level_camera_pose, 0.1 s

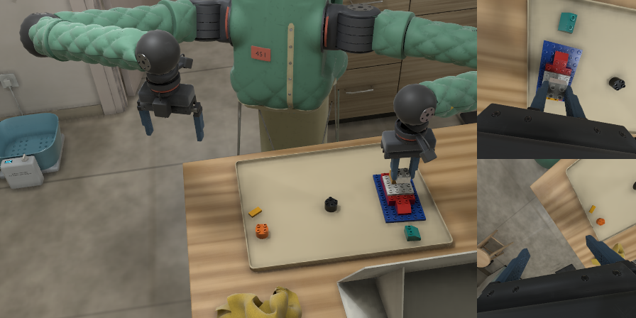R -207 804 958, 0 100 0, 97 0 -25, 110. L 317 974 955, 0 100 0, -100 0 -2, 31. Camera 1067, -5 68 73, 100 8 0
R448701489500600500597500475110 L579743489500600500400500498031

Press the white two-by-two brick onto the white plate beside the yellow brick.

L579745489500600500400500498028
